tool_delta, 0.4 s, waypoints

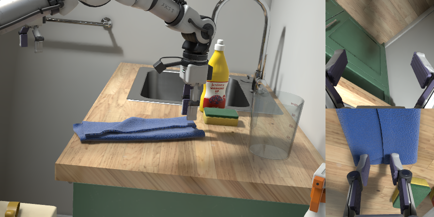R 100 355 1090, 0 100 0, -28 0 96, 32. L -425 305 1474, 0 100 0, -68 0 74, 96. Camera 412, 3 31 95, 100 -9 0

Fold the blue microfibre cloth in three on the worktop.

R486506508496501444504 L500500500500500500500
